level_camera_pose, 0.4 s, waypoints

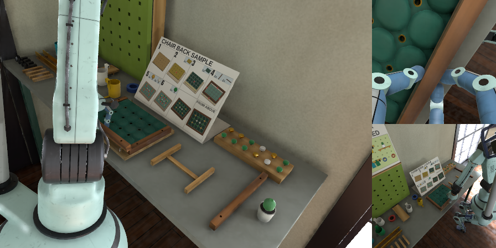R -236 625 781, 20 98 9, -68 20 -70, 18, tips 0 -22 147, 13 9 144, -8 9 145. Base. Camera 678, 7 59 81, 99 -12 0
R441656445520598509432520430018t500500500i500500500m500500500 B500500500

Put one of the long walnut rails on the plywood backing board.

R441656444522597506429520432003t500508496i499497499m499491499
